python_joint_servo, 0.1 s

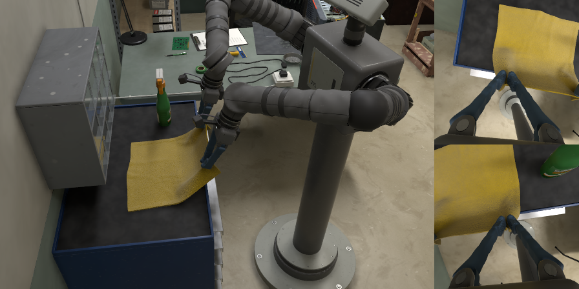R joints 124 19 -117 100 -99 84 -115, 545 -60 221, 24 -7 -97, -27 -96 0, 4. L joints 126 32 -124 104 -100 68 33, 598 135 227, 38 -8 -92, -25 -97 -2, 4. Camera 912 978 1116, -28 -69 -67, -92 38 0
right.servo_j([2.166, 0.326, -2.049, 1.746, -1.722, 1.471, -2.010])
right.gripper.move(0.004)
left.servo_j([2.207, 0.560, -2.158, 1.811, -1.745, 1.190, 0.579])
left.gripper.move(0.004)

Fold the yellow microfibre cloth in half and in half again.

right.servo_j([2.193, 0.324, -2.017, 1.648, -1.600, 1.581, -2.178])
right.gripper.move(0.006)
left.servo_j([2.231, 0.493, -2.143, 1.614, -1.537, 1.420, 0.255])
left.gripper.move(0.006)
